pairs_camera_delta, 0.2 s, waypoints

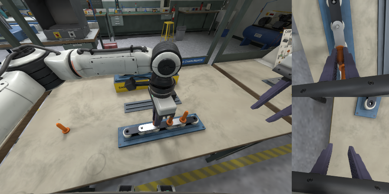R 388 49 318, 0 69 72, -20 -71 68, 40. L 43 97 399, 0 69 72, -21 -71 68, 15. Base. Camera 451, 0 -69 -72

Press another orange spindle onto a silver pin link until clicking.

R: position x=+0 y=+0 z=+0 | L: position x=+0 y=+0 z=+0 grip=-9 | base forward=+0 left=+0 turn_left=+0.0
